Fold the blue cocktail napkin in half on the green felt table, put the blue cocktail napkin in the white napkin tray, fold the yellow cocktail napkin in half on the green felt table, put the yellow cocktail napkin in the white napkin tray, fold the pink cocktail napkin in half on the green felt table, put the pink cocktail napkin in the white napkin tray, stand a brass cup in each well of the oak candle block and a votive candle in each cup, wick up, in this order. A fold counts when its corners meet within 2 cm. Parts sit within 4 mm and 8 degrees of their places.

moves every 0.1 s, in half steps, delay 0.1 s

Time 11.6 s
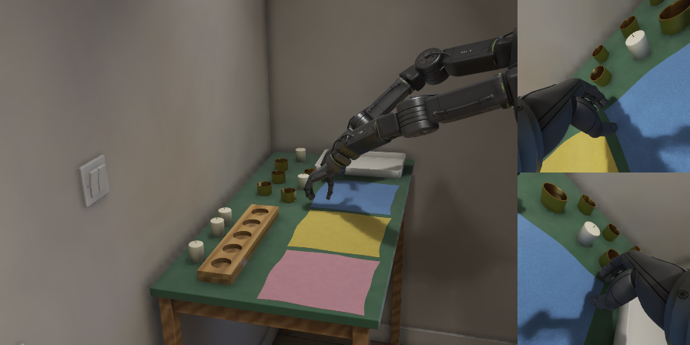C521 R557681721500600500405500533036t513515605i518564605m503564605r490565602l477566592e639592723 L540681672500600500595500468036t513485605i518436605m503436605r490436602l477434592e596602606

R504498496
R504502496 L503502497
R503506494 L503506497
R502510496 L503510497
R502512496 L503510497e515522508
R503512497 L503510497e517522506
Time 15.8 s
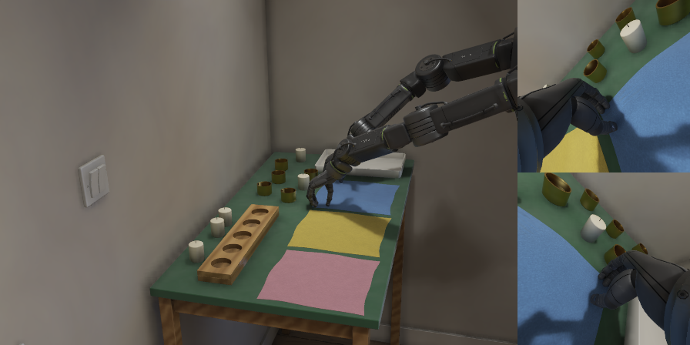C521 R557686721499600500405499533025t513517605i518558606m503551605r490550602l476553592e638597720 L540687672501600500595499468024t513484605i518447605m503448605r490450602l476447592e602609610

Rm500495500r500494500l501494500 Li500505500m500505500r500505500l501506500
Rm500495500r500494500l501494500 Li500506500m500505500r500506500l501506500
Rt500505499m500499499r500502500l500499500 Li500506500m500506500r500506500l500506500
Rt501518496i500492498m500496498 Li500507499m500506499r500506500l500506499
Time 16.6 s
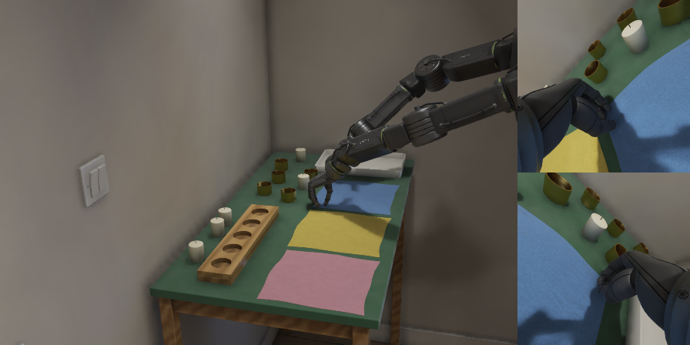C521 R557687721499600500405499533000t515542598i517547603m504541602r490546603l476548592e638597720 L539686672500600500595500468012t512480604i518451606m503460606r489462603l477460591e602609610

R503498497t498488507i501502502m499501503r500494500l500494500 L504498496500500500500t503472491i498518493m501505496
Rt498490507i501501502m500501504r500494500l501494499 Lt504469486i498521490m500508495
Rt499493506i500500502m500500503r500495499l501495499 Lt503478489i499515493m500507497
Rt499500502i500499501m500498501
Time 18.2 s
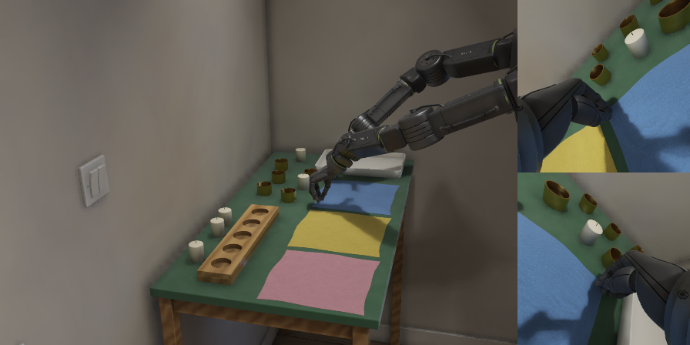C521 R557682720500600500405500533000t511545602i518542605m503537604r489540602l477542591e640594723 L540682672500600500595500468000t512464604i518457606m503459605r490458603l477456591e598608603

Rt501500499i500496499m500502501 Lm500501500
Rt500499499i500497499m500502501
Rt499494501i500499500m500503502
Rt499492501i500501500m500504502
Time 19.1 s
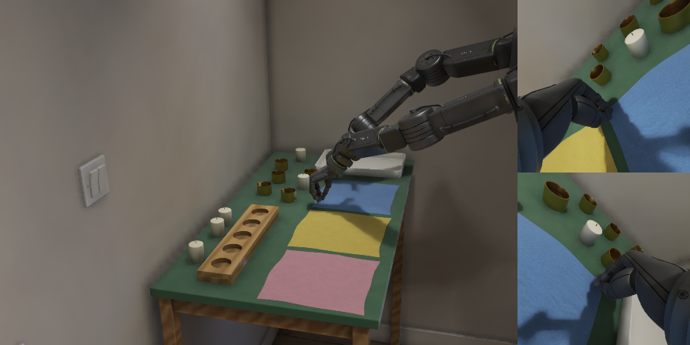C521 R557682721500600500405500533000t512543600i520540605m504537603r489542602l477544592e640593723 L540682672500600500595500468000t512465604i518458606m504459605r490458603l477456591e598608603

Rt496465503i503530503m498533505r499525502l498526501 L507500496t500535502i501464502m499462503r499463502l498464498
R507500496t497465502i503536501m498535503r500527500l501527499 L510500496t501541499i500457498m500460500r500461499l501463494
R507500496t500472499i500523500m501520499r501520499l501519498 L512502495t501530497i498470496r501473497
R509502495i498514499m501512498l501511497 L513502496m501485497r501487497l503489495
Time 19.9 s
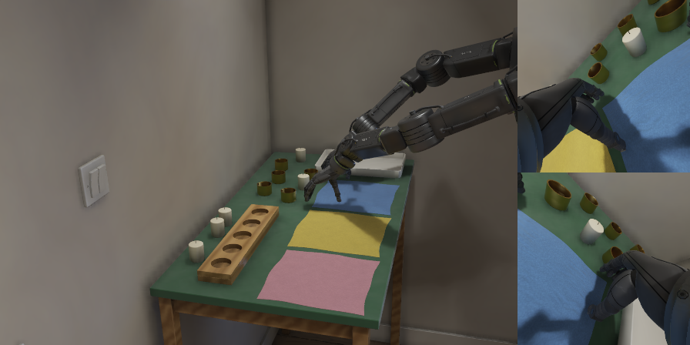C521 R558683720500600500405500533063t510501603i520576608m502577606r489576603l476578591e640594724 L542682671500600500595500468081t513510603i518413605m503411606r490411602l477414587e598609601

Rt501500501m501500499 L512502495
R509502495i499500499 L513502496
R509502495 L513502496
R509502495t501500501 L513502496
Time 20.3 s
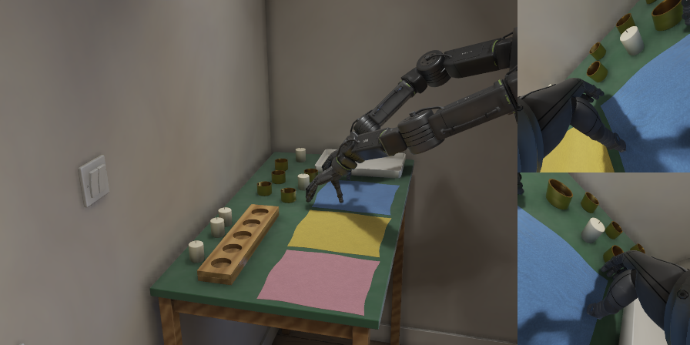C521 R559683720500600500405500533063t511502604i519577606m503577605r489577602l477577591e641594724 L544683671500600500595500468081t513510603i518412605m503410605r490410602l477414587e597610600

R507502496 L512502495
R507502496 L512502495
R506502495 L512502495
R507502493 L512502495
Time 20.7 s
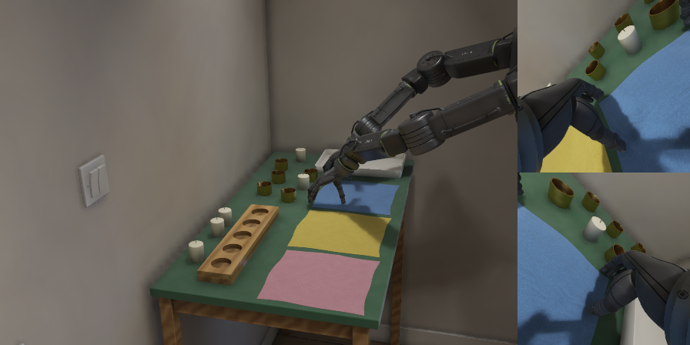C521 R560684719500600500405500533063t512502605i518577606m503577605r489577602l477577591e641594725 L545684671500600500595500468081t513510603i518412605m503410605r490410602l477414587e597610599

R509502495 L512502495
L510502496
R507500496 L510502496
R504500496499500499500
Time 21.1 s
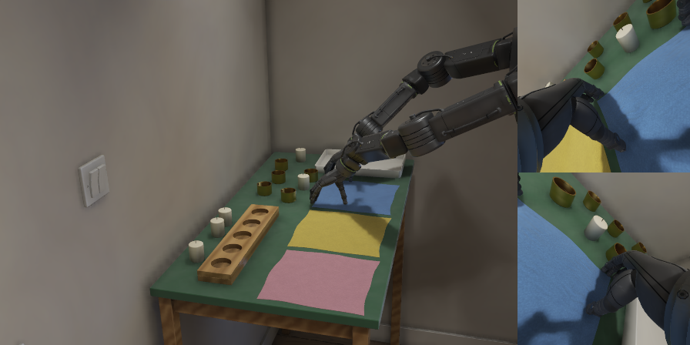C521 R561685719500600500405500532062t512502605i518577606m503577605r489577602l477577591e642595725 L547684670500600500595500468081t513510603i518412605m503410605r490410602l477414587e597611598

R504500496 L506500497
hold
hold
L503498497
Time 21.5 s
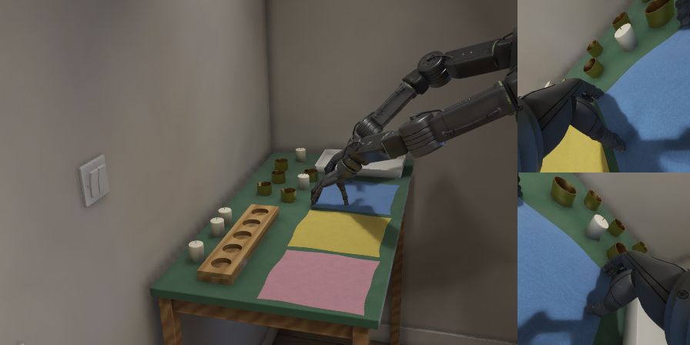C521 R561685718500600500405501532062t512502605i518577606m503577605r489577602l477577591e642595725 L547685670500600500595500468081t513510603i518412605m503410605r490410602l477414587e597611598

hold
L503500497
R501502499 L503502497
R501504499501500501500 L503504497
R501506499 L503506497499502499500
R503506497 L501506499
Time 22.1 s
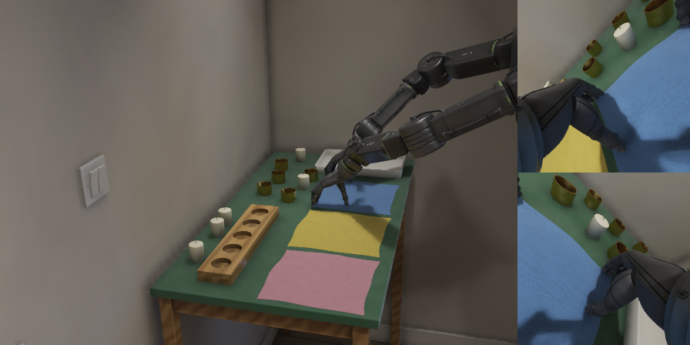C521 R561686719500600500405500533062t512502605i518577606m503577605r489577602l477577591e642595725 L548686670500600500595500468081t513510603i518412605m503410605r490410602l477414587e598611598

R503506497 L501506499
L500504497
L503502497
Rt500501500i500501500m500499501r500498500l500499500
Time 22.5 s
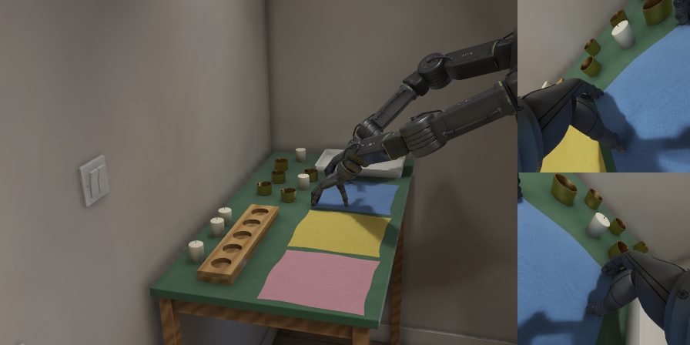C521 R561687719500600500405500532062t512502605i518577606m503577605r489577602l477577591e642596724 L548687670500600500594499467081t513510603i518412605m503410605r490410602l477414587e598612599

Rt501506500i500498500m500498500r500495500l500497501
Rt501510500i499496500m500496500
Rt501510500i499495500r500496500l499499500 Lm500501500
Rt500506500i500497500m500496500r500497500l499499499
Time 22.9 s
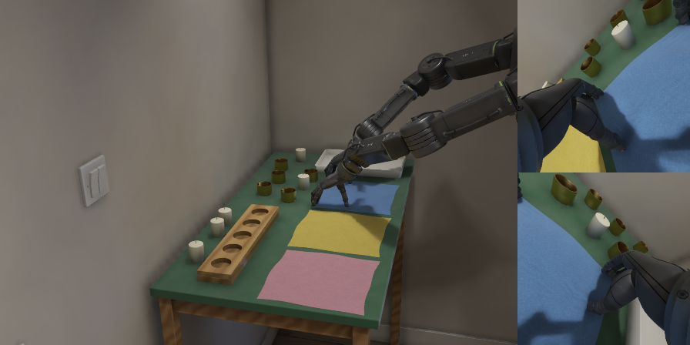C521 R561687719500600500405500532057t513506605i518575606m503576605r489573602l477573592e642596724 L548687670500600500594500467081t513510603i518412605m503410605r490410602l477414587e598612599

Rt500503500i500498500m500496500r500496500l500498499
R501502499t500501500r500496500l500498499 L500502497
R501504499l499500499
Rt500501500l499501498 L503504497
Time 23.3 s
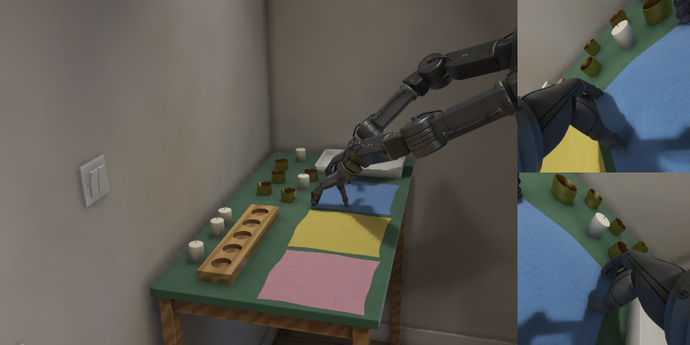C521 R561687719500600500405500532053t513508605i517573606m503572605r489569602l478567594e642596724 L548687670500600500594500467081t513510603i518412605m503410605r490410602l477414587e598612599

Rt500500499r500499500 L503504497
Lm500501501
R503506497r500499500
Rt500501501m500498501r500498500l500499500 L500504497
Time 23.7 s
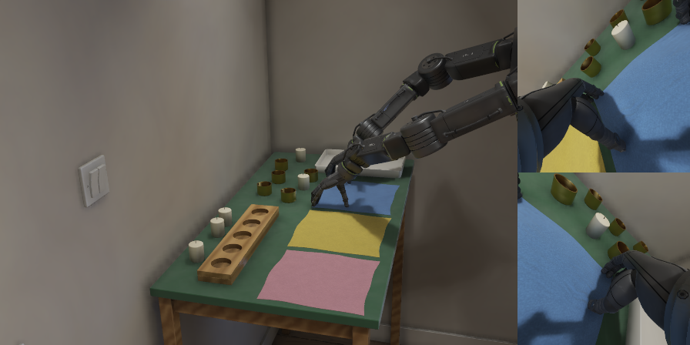C521 R561687719499600500405499532053t513507604i517573606m503572605r489567602l477568592e642596724 L548687670500600500594500467081t513510603i518412605m503410605r490410602l477414587e599612599

Ri500499500 L500506497
hold
Rm500498500
R501508499
Lm500501501
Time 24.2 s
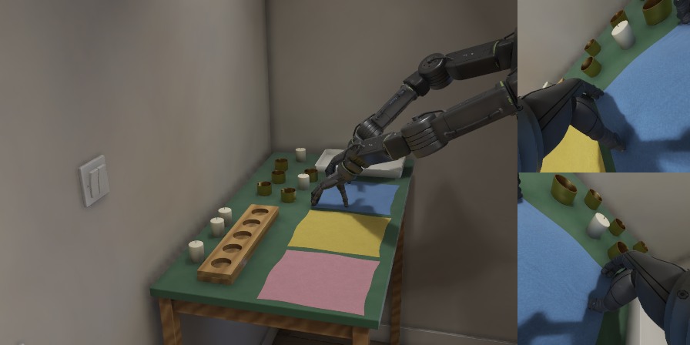C521 R561686719499600500405499533051t513508605i517572606m503572605r489566602l477567592e642597724 L548687670499600500594501467081t513510603i518412605m503410605r490410602l477414587e599612599

hold
hold
hold
hold
hold
hold
hold
Lm500500501
hold
hold
Lm500500501
hold
hold
hold
Lm500500501
hold
Lm500499501
hold
hold
hold
hold
hold
hold
hold
hold
hold
hold
Lm501498500
hold
hold
Lm500498500
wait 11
Rt500503500i500498500m500497500 Lt500492501i500503500m500502500r500503500
Rt501513499i500493500m500494500 L503504497500500497500t500490501i500508500m500508500r500509500l500504502
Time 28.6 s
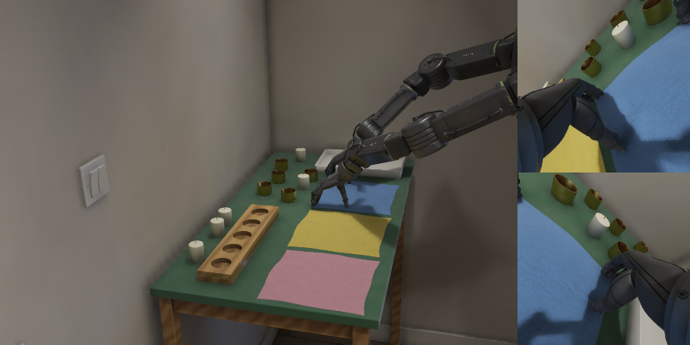C521 R561687719500600500405500533052t513508605i517572606m503572605r489566602l477567592e641597724 L548687670499600500594501467081t513510603i518412605m503410605r490410602l477414587e599612599

Rt502525496i500487499m500491499 L503504497501500499500t500491501i500509500m500512500r500511500l500507504
R504506499t503534491i500483497m500489498 L503504497t500491502i500502501m500503501r500505500l500503502
R504506499t503532491i500482497m500488498r500496500l500496500 L503506497t500477501i500508502m500507501r500504500l500503502
R504504499500498497500t501513496m500491499r500491500l500492500 Lt501464497i499515501m500511501l500502501
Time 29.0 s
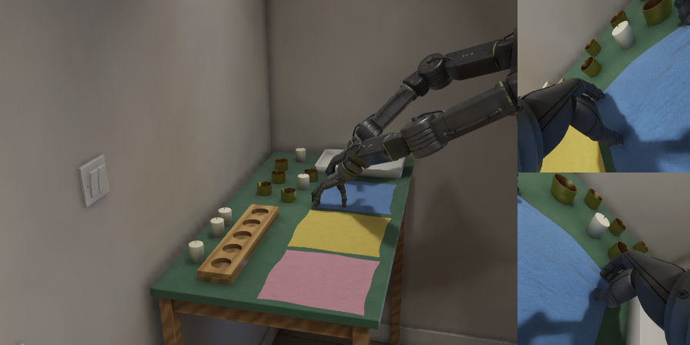C521 R561687719499600500405499533017t514533600i517563604m503563604r489566602l477567592e642597724 L548687670499600500594501467073t513502604i518419606m503415605r490420602l477419589e598612599

R503504497t498478506i500504502m500502502r500499500l500499500 Lt502463494i500517500m500511500
Rt497471507i500513502m500508502r500505500l500505500 L500506497t502468494
R500500500500500500500t498475505i501516502m500509502 L501500499t502480492i500519496m500512498r500506500l500505502
Rt499486501i501517501m500509501 Lt501490495i500520496m500512498r500511500l500511502
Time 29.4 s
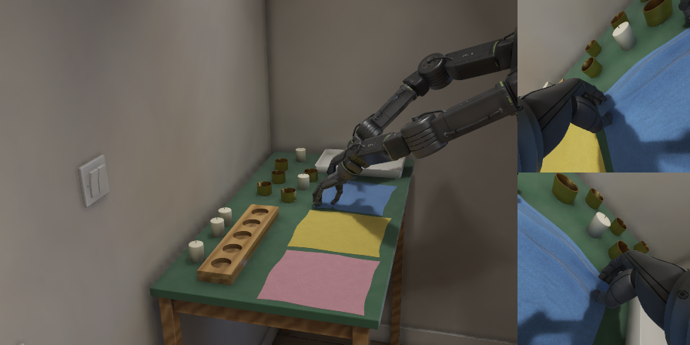C521 R561687719500600500405500532026t513521604i517558604m503561604r489564603l477566592e641596724 L547687671499600501594501467026t514465600i517427607m503426605r490422602l477421590e598612599

R501502499t500491501i501515501m500507501 Lt501493497i500519496m500511498r500514500l500513501
Rt500493500i500512500m500506501 Lt500493498i500512497m500510499r500514500l500514500
Lt500494499i500508498m500508499r500511500l500510499
Lt500499501i500504499m500506500r500508500l500507500
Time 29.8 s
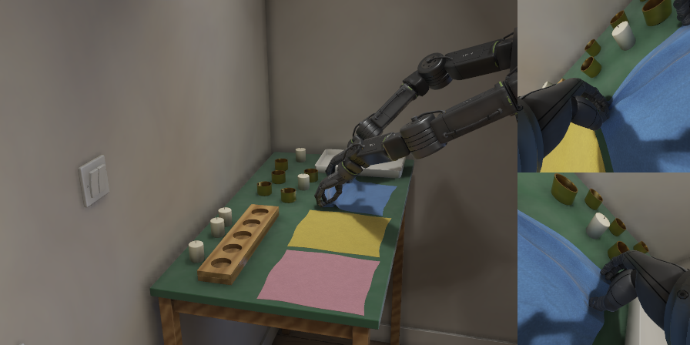C521 R561687719500600500405500532046t513511605i518571605m503567605r489567602l477568592e642596724 L548687671499600500594501467000t515456596i517449603m503441603r490438602l477437592e598612599

Ri500501500 Lt499503503i500501501r500506500l500505500
Rt500499500i500495500 Lt499507504i500499501m500500501r500505500l500504500
Ri500492500 Lt499508504i500499501m500499501l500504500
Ri500493500m500503501 Lt499508504i500498501r500503500
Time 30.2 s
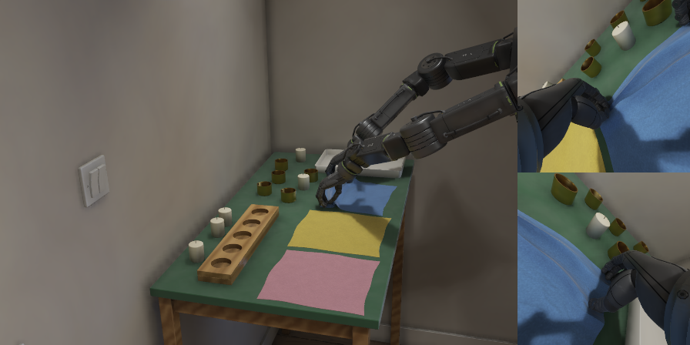C521 R561687719500600500405500532047t513510604i518572605m503567605r489567602l477568592e642596724 L548687671500600500594501467000t514459599i518449604m503445604r490446602l476444592e598612599

Rt500501500i500495500 Lt499507503m500499501
Ri500496500 Lt500505502i500498501
Ri500496500 Lt500504502r500501500l500501500
Rt500502500i500496500 Lt500503501i500498500
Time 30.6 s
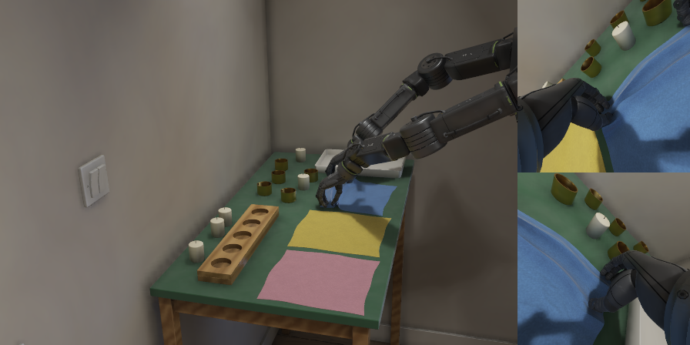C521 R561687719500600500405500532045t513510604i518568605m503567605r489567602l477568592e642596724 L548687671500600500594501467010t513468603i518447605m503444605r490448602l476446592e598612599

hold
Rt500503500i500496500 Li500499500m500501500r500501500l501501500
Lt500501500
Rm500503502
Rm500502501r500499500
Rt500505500i500494500m500496500r500495500l500495500 Lt500501500
Ri500494500m500495500
R503504497t500505500m500495500r500494500 Lt500501501
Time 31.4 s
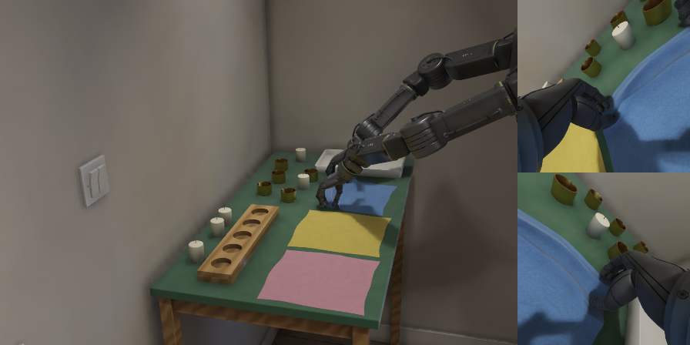C521 R561686719500600500405500532039t513513604i518565606m504566605r489565603l477567592e642596724 L548687670500600500594501467012t513469604i518446605m503445605r490450602l477448592e598612599

R506506497t500504500i500494500m500495500r500494500l500495500
Rt500504500i500494500m500495500r500494500
Rt500504500i500493500m500495500r500494500l500495500
Rt500504500i500497499m500495500r500494500l500495500
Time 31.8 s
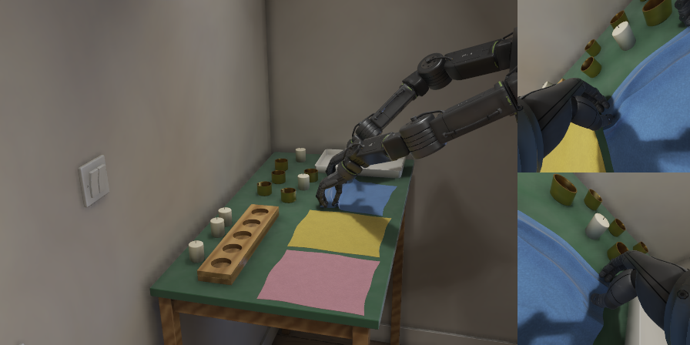C521 R561686719499600500405499532031t513519604i518563606m503561605r489558603l477561592e642596724 L548687671500600500594501467012t513469604i518446605m503445605r490450602l477448592e598612598

R506506497t500504500m500495500r500494500l500495500
Rt500504500m500495500r500494500l500495500
Rt500505500i500499500m500499500r500494499l500494500
Rt500505500r500494499l500494500
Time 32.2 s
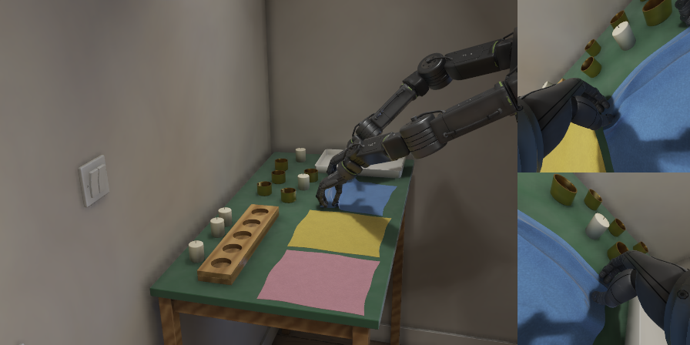C521 R561686719499600500405499532025t513522605i518561605m503558606r489550603l476555592e642596724 L548687670500600500594501467012t513469604i518446605m503445605r490450602l477448592e598612598

Rt500505500r500494500l501494500
Rt500506500r500495500l501494500
R503504497t500506500r500495500l500494500
Rt500507500r500495500l500494500
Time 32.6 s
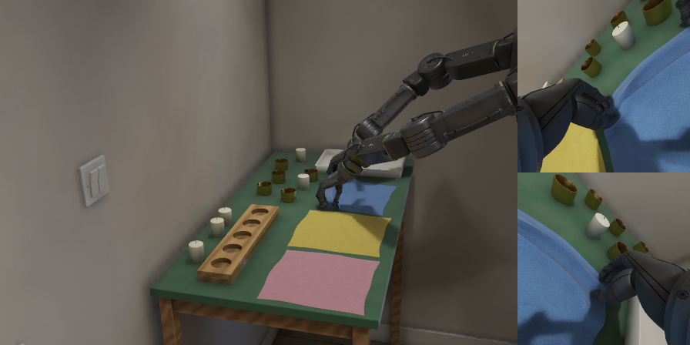C521 R561686719500600500405500532022t513525605i518562606m503559606r489544602l477547592e642596724 L548687670500600500594501467012t513469604i518446605m503445605r490450602l477448592e598612599

Rt500511497i500494499m500497499r500511500l499505500
Rt502523491i500487497m500493498r500511500l500510500
Rt504533483i499481495m500490497l501509500
R501502499t504526485i499485495m500491497
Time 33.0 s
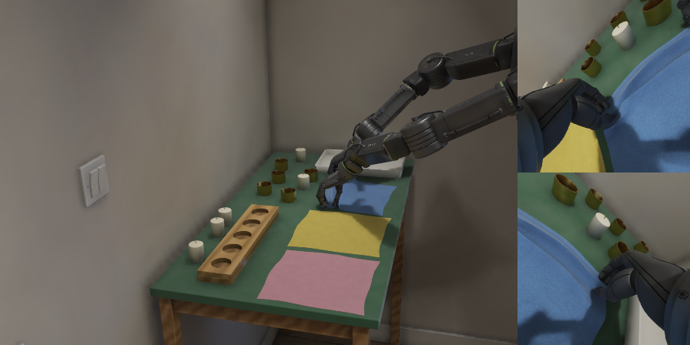C521 R561687719500600500405500532008t513535603i518556605m504555605r489549602l476548592e641596724 L548687670500600500594501467012t513469604i518446605m503445605r490450602l477448592e598612599

Rt503518489
R506502497t503518489i500488496r500499500
Rt503519489
R504504499
Rm501493498l500499500
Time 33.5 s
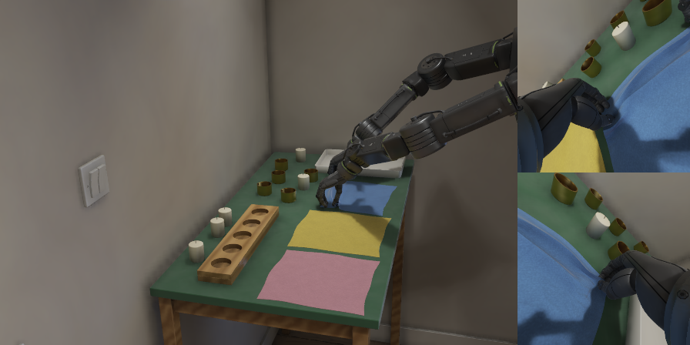C521 R561687719500600500405500532000t514543601i518553604m503552604r489551602l477552592e642596724 L548687671500600500594500467012t513470604i518446605m503445605r490450602l477448592e598612598

Ri499487496r500499500
Rt503519488
hold
Ri499486495m500493497
hold
hold
hold
L501500499
L501502499
L501504499
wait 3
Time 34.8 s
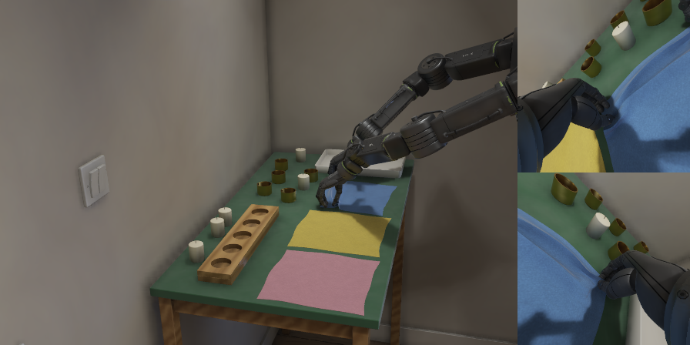C521 R561687719500600500405500532000t514543601i517553604m503552604r489550602l477552592e642597724 L548687670500600500594500467012t513470604i518446605m503445605r490450602l477448592e598612599

Lt501493498i500504500m500502500
Lt502482493i500509498m500505499
Lt504472486i499515495m500508498l500501500
Lt503476486i499516494m500508497r500501500l500502500
L503504497t502485491r500502500
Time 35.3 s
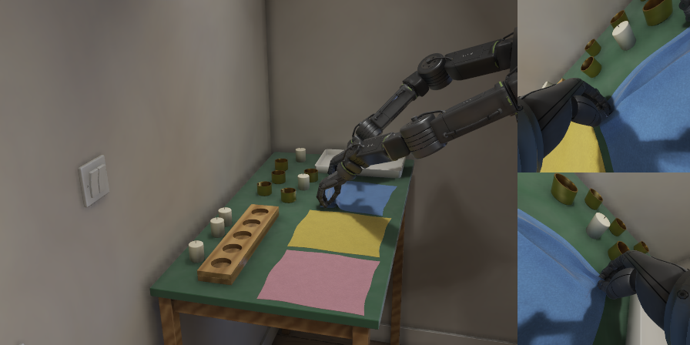C521 R561687719500600500405500532000t514543601i517553604m503552604r489550602l477552592e642597724 L547687671500600501594501467000t514454598i517450604m503451603r490450602l477448592e598612599

L503504497
R501498499500500500500 L501498499t499511507i500502501m500500503r500505500l500505500
Lt499510506r500505500
Lt500508505i500503501m500501502r500505500l500505500
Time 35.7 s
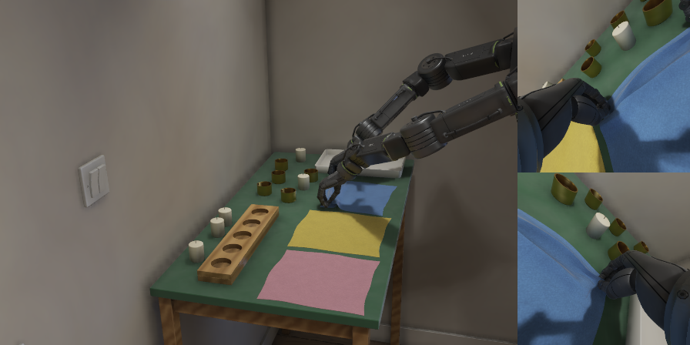C521 R561687719500600500405500532000t513543601i517553604m503552604r489550602l477552592e642597724 L547687671499600501594501467000t513457601i517450605m503452604r490453602l477452592e598612599

Lt500500502i500505500m500505500r500505500l500505500
Li500506500m500505500r500505500l500505500
Lt500504500i500500499m500497500r500494500l500498500
Lt500516500i500490500m500494499r500488500l500487500
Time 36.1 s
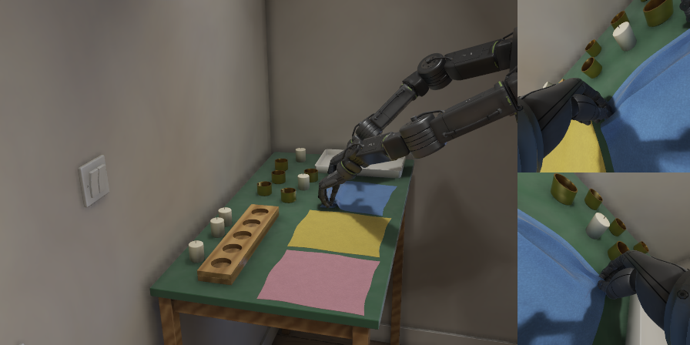C521 R561687719500600500405500532000t513543601i517553604m503551604r489550602l477552592e642596724 L547686671499600500594501467000t512462605i517453606m503456606r490459602l477458592e598612599

L504500499t500517500i500485498m500484500r500484501l499480500
L503496497t500525499i500480498m500482500r500485500l500483500
L503494497t501529498i500475496m500480500r500485500l501484500
Lt501529497i500485500m500486500r500484499l500487500
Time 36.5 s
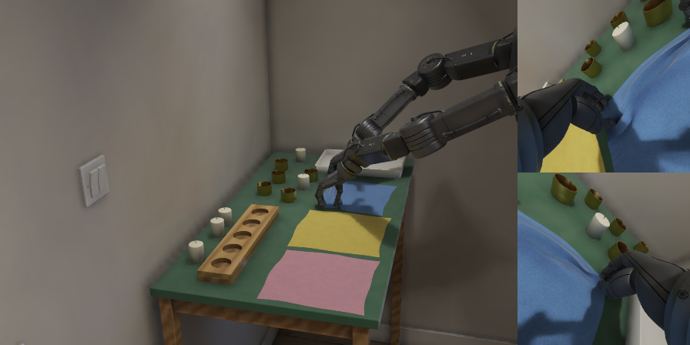C521 R561687719500600500405500532000t513543601i517553604m503551604r489550602l477552592e642596724 L547686671500600500594500467032t513481605i517436604m503439605r490441603l476438592e598612599

L503492497t500513499i500494501m500491500r500488499l501491500
L502492496500498500500t499501500i500502502
L502492496t499494501r500497500l501497499
L502492496t500495501
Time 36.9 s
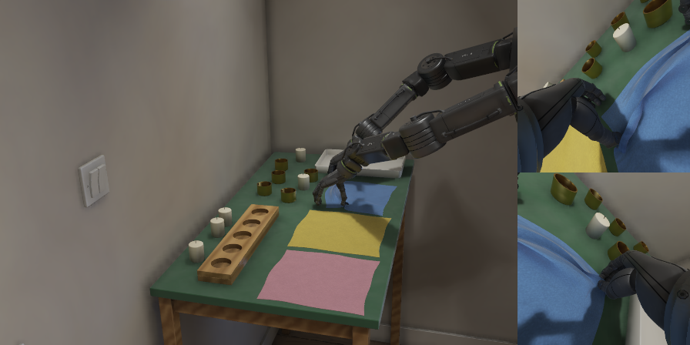C521 R561687719500600500405500532000t513543601i517553604m503551604r489550602l477552592e642596724 L547685671500600500594500467059t513498604i517426605m503427605r489427602l477427592e598612598

L503492497
hold
L503494500
L503494500
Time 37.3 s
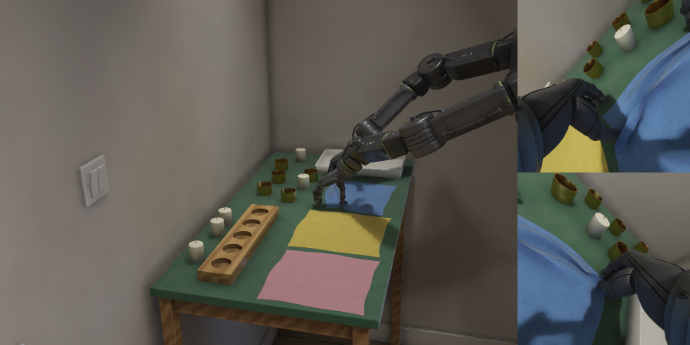C521 R561687719500600500405500532000t513543601i517553604m503551604r489550602l477552592e642596724 L547685671500600500595500468056t513495604i517427605m503427605r489426602l478427592e597611598

L504492502
L506494500
L506494500
hold
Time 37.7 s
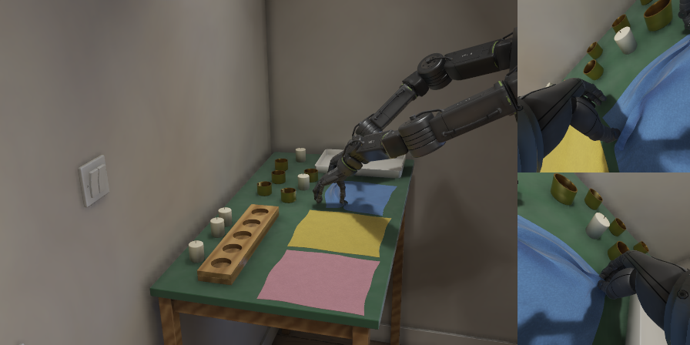C521 R561687719500600500405500532000t513543601i517553604m503551604r489550602l477552592e642596724 L548684671500600500595500468056t513495604i517427605m503427605r489426602l478427592e597611598

L504496499
L506496500
hold
hold
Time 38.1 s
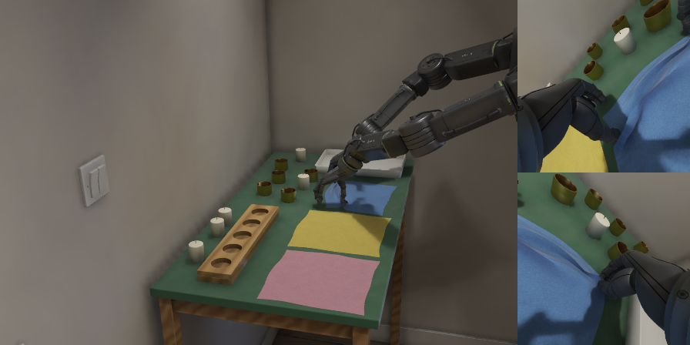C521 R561687719500600500405500532000t513543601i517553604m503551604r489550602l477552592e642596724 L548683672500600500595500468056t513495604i517427605m503427605r489426602l478427592e597611598

hold
L503498497499500499500t500498500i500502500m500501500r500501500l499499500
L504500499500498497500t500493500i500508500m500507500r500507500l499504500
L504500499499496496500t500487500i500512500m500512500r500512500l499509499
L506502500499494496500t500496500i500502500m500501500r500507500l500505499
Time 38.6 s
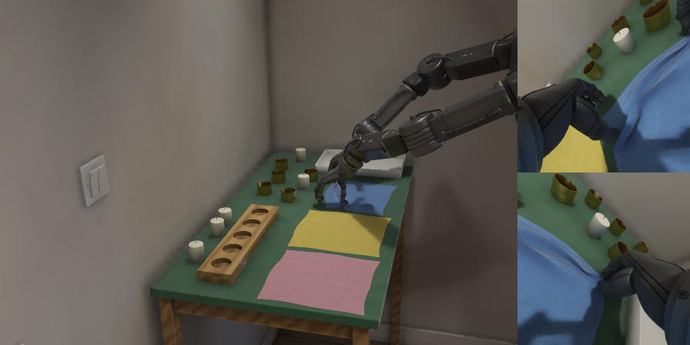C521 R561687719500600500405500532000t513543601i517553604m503551604r489550602l477552592e642596724 L548683672500600500595500468051t513493604i517430605m503429605r489428602l477428592e597611598

L506502500499494496500t501487498i500506499m500502499r500506500l500504499
L507502499499494496500t500498500i500503500m500504500l500501500
L507502499499494496500t500497500m500505500r500503500l500503500
L507502499499494496500m500504501
